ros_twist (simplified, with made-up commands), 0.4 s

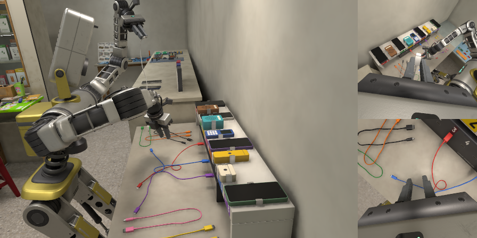R 395 100 119, 21 31 -93, 84 -55 0, 27. L 316 330 534, 51 -57 -65, -75 -67 -1, 15. Base. Camera 472 -953 610, -1 93 -37, 100 -1 -6

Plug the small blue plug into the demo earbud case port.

right_twist: {linear: {x: -0.078, y: 0.067, z: -0.034}, angular: {x: -0.09, y: 0.04, z: 0.71}}
right_gripper: {position: 0.027}
left_twist: {linear: {x: 0.000, y: 0.000, z: 0.000}, angular: {x: 0.00, y: 0.00, z: 0.00}}
left_gripper: {position: 0.000}
cmd_vel: {linear: {x: 0.000, y: 0.000}, angular: {z: 0.000}}
